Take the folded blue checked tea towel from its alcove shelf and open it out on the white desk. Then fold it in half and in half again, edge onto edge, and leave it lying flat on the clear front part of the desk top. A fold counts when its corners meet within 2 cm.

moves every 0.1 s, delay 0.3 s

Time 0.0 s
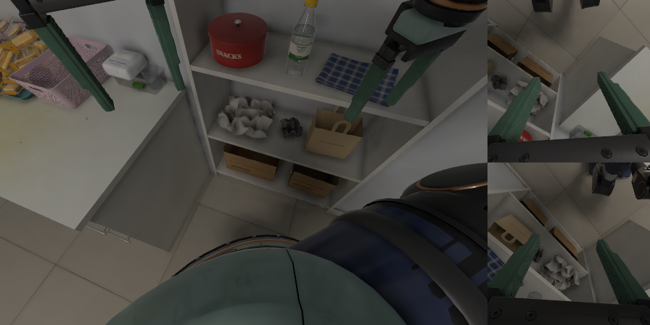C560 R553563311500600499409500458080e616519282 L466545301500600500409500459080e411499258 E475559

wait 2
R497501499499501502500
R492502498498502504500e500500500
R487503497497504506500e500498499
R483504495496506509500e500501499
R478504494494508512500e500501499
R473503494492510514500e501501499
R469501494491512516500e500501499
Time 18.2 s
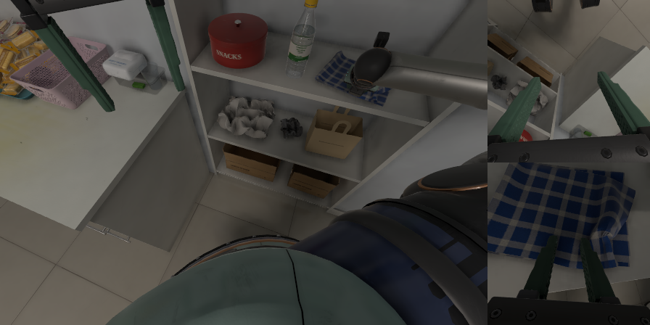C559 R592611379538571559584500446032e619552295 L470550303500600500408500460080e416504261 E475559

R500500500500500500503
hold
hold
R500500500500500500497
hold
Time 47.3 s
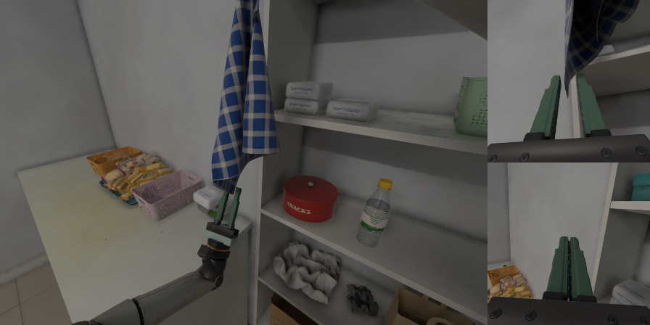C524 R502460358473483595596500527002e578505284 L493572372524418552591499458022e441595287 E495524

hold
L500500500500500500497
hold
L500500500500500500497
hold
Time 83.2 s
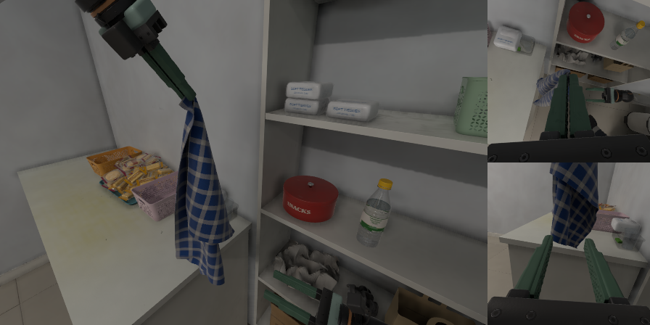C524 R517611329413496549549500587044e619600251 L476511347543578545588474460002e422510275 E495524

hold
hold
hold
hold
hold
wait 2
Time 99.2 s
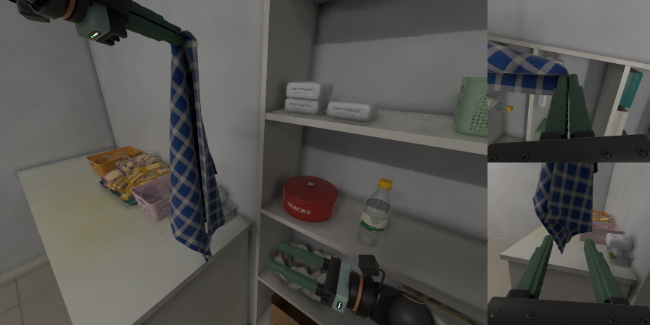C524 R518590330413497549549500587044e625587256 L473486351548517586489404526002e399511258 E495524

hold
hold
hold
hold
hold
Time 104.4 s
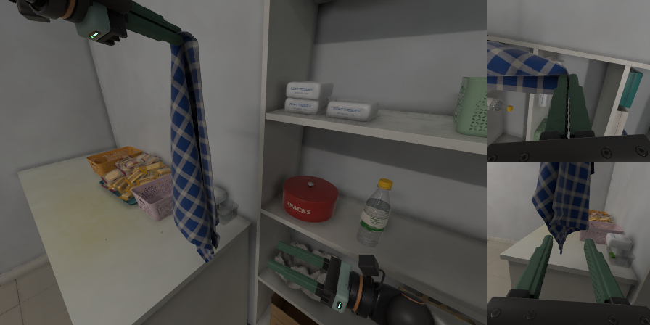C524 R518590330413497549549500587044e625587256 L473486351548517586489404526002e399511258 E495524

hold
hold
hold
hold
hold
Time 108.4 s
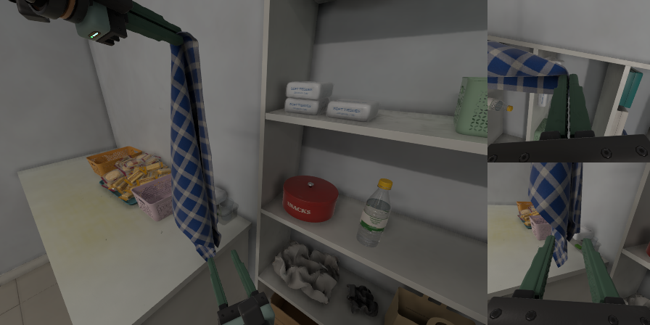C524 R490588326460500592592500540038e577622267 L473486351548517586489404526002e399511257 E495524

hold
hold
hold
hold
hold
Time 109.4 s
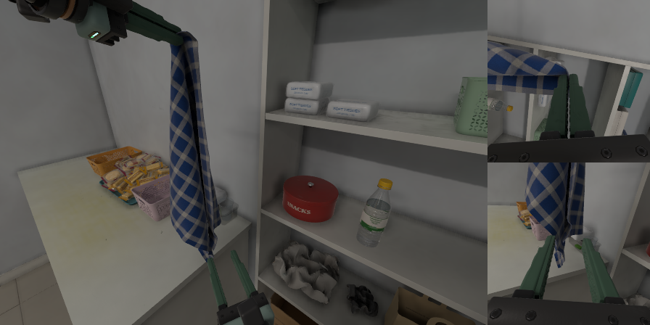C524 R490588326460500592592500540038e577622267 L473486351548517586489404526002e399511257 E495524

hold
hold
hold
hold
hold
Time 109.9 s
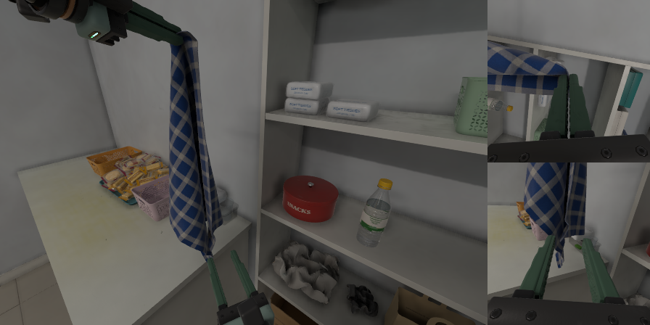C524 R490588326460500592592500540038e577622267 L473486351548517586489404526002e399511257 E495524

hold
hold
hold
hold
hold
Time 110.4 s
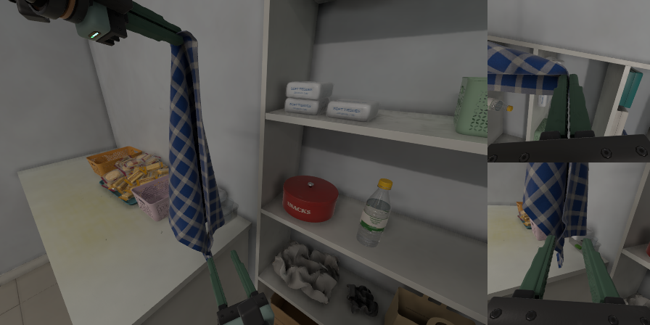C524 R490588326460500592592500540038e577622267 L473486351548517586489404526002e399511257 E495524

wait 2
R495500502500503500506
R490501505500506500500
R487501511500507500500
R488501518500506500500
R491501523500505500500
R493501523500504500500
R495501518
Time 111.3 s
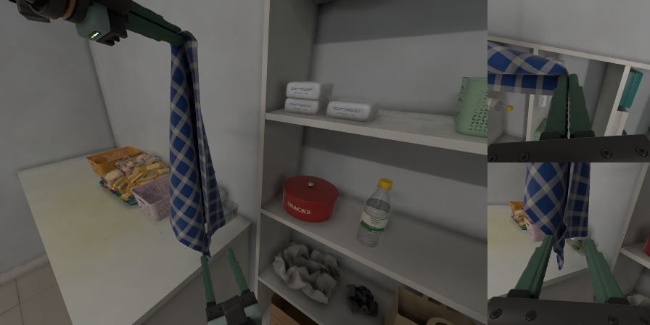C524 R486589330467500595595500533044e566623268 L473486351548517586489404526002e399511257 E495524

R497500513500501500500
R499500507
hold
hold
hold
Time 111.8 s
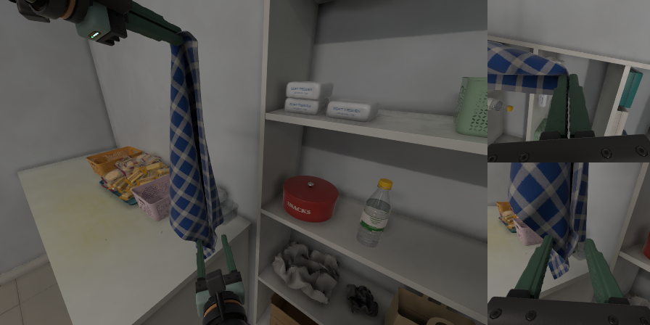C524 R483589340473500596596500527044e562622272 L473486351548517586489404526002e399511257 E495524

hold
hold
hold
hold
hold
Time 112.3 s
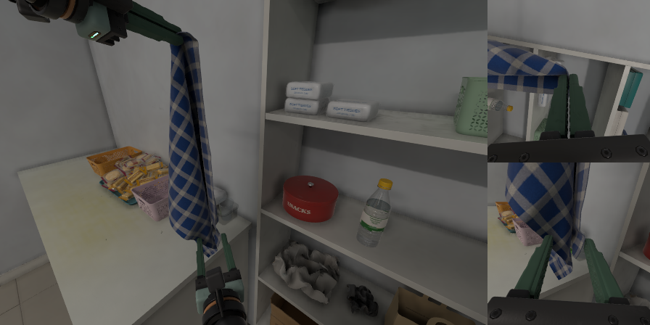C524 R483589340473500596596500527044e562622272 L473486351548517586489404526002e399511257 E495524

hold
hold
hold
hold
hold
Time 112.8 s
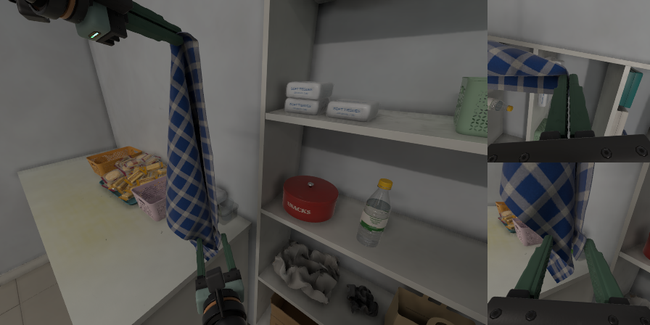C524 R483589340472500596596500528044e562622272 L473486351548517586489404526002e399511257 E495524

hold
hold
hold
hold
hold
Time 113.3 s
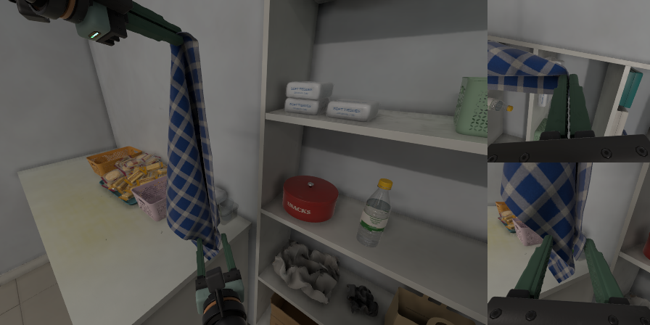C524 R483589340472500596596500528044e562622272 L473486351548517586489404526002e399511257 E495524

hold
hold
hold
hold
hold
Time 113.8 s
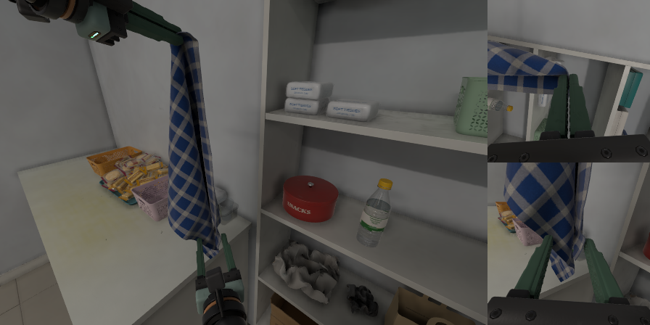C524 R483589340472500596596500528044e562622272 L473486351548517586489404526002e399511257 E495524

hold
hold
hold
hold
hold
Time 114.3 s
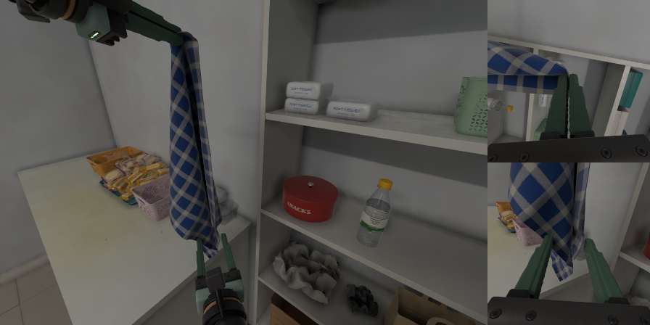C524 R483589340472500596596500528044e562622272 L473486351548517586489404526002e399511257 E495524

hold
hold
hold
hold
hold
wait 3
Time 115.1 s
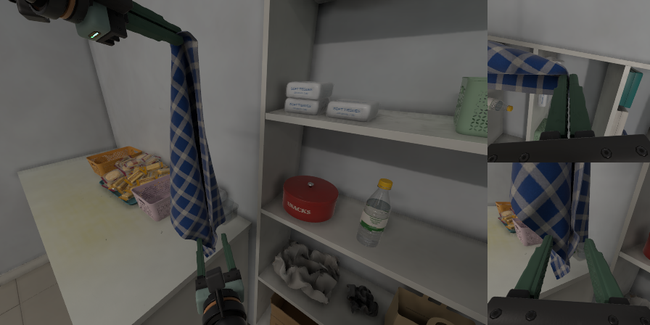C524 R483589340472500596596500528044e562622272 L473486351548517586489404526002e399511257 E495524

hold
R502501501500500500497
R504503502
R503502502500500500497
hold
R500500500500501500497
hold
R500500500500500500497
hold
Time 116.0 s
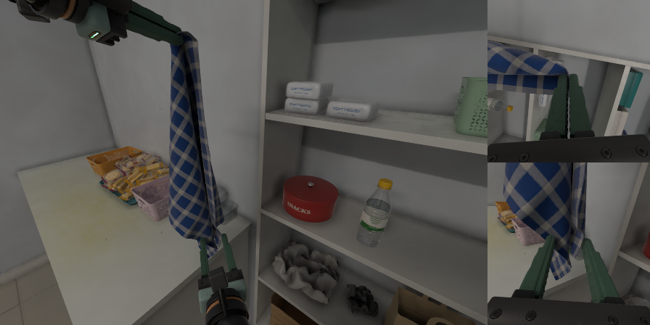C524 R484590340473500596596500527035e563622272 L473486351548517586489404526002e399511257 E495524

R500500500500500500497
hold
R500500500500500500497
hold
hold
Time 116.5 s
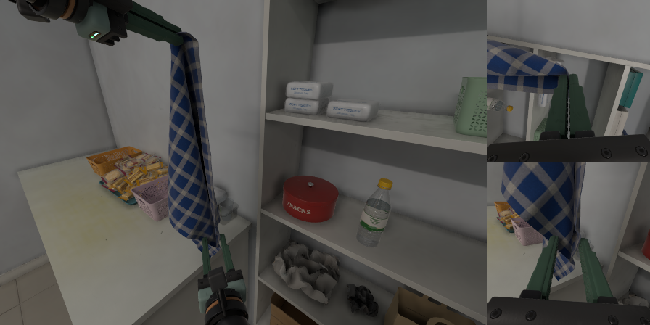C524 R484590340473500596596500527029e563622272 L473486351548517586489404526002e399511257 E495524

hold
R500500500500500500497
R500500500500500500496
R500500500500500500497
hold
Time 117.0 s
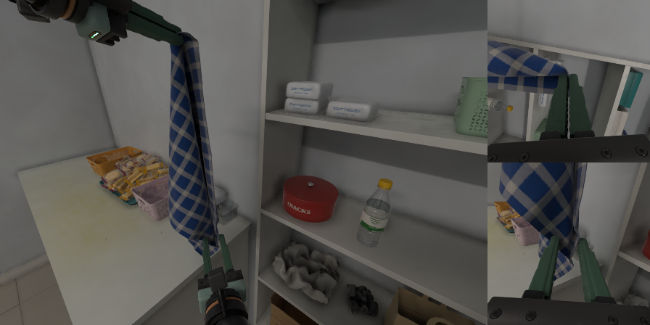C524 R484590340473500596596500527023e563622272 L473486351548517586489404526002e399511257 E495524

R500500500500500500497
hold
R500500500500500500497
hold
R500500500500500500497
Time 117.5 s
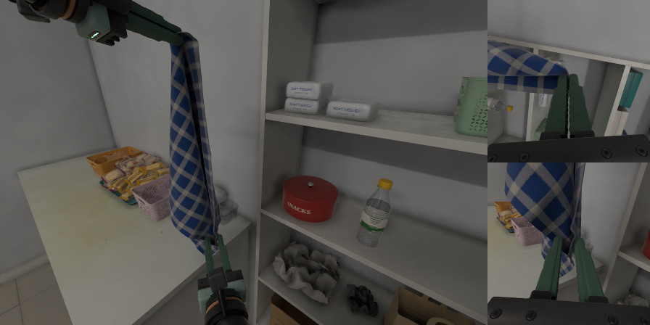C524 R484590340473500596596500527017e563622272 L473486351548517586489404526002e399511257 E495524

hold
R500500500500500500497
hold
R500500500500500500497
hold
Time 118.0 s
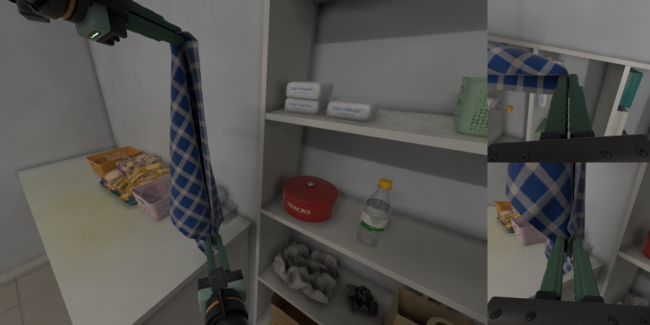C524 R484590340473500596596500527007e563622272 L473486351548517586489404526002e399511257 E495524

hold
hold
hold
R500500500500500500508
hold
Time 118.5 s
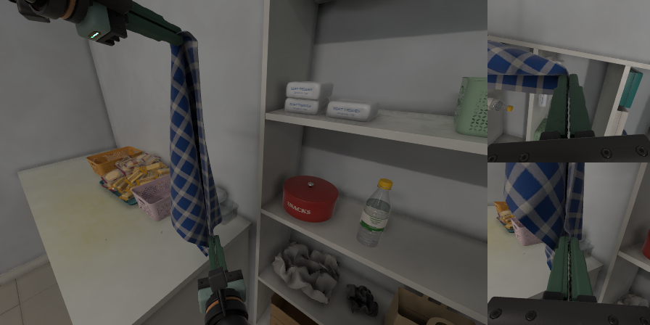C524 R484590340473500596596500527002e563622272 L473486351548517586489404526002e399511257 E495524

hold
hold
hold
hold
hold
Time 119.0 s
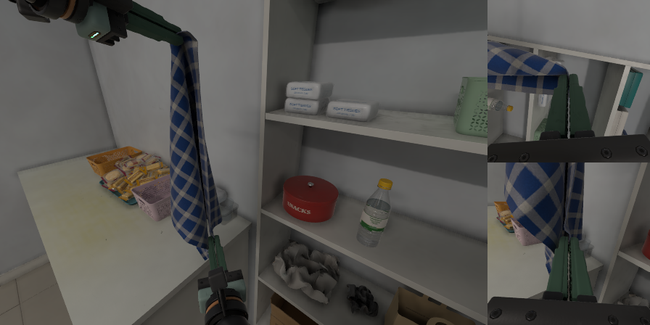C524 R484590340473500596596500527002e563622272 L473486351548517586489404526002e399511257 E495524

hold
hold
hold
hold
hold
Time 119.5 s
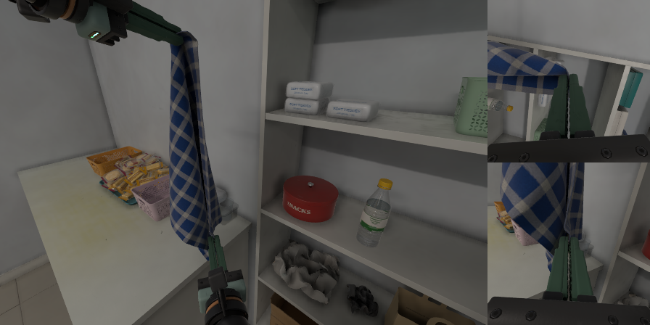C524 R484590340473500596596500527002e563622272 L473486351548517586489404526002e399511257 E495524

hold
hold
hold
hold
hold
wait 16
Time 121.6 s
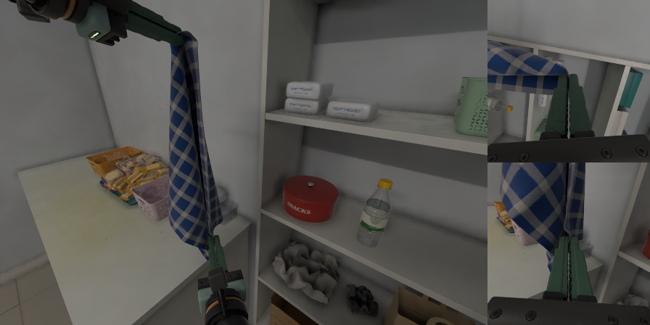C524 R484590340473500596596500527002e563622272 L473486351548517586489404526002e399511257 E495524

hold
R502492508501499497500 L491502501
R503483517501498494500 L482505501501500501500
R504475525502497492500 L473508502502500501500
R505469531503496490500 L467509502503500502500
R506466534503496489500 L464510501503500502500
R505467534504496489500 L463511502502500502500
R502469534504496489500 L464512502502500502500
